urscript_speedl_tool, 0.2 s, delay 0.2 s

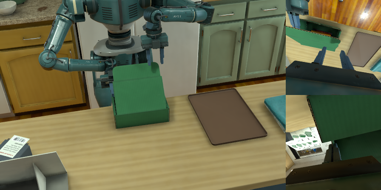R -171 966 1344, 15 10 -98, 99 -2 14, 2. L 20 825 1377, 3 99 -12, 99 -1 17, 45. Base. Camera 1938, -3 59 81, 100 4 0

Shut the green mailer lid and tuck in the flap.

speedl(in_tool([0.000, 0.000, 0.000, 0.00, 0.00, 0.00]), a=5) # right
rq_move(248) # right
speedl(in_tool([0.017, -0.139, 0.015, -0.02, 0.05, 0.01]), a=5) # left
rq_move(150) # left
set_base([0.000, 0.000, 0.00])
